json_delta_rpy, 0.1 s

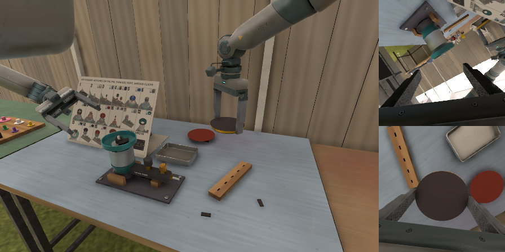R 558 -244 134, 1 0 -100, 66 75 0, 123. L 315 178 190, -17 -97 -19, 88 -24 42, 103. Base. Camera -105 -379 431, 83 36 -42, 39 -92 -2

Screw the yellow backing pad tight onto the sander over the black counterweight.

{"right": {"position": {"x": -8.2, "y": 6.3, "z": 5.2}, "rotation": {"roll": -0.1, "pitch": 0.2, "yaw": 3.7}, "grip": 0.90}}
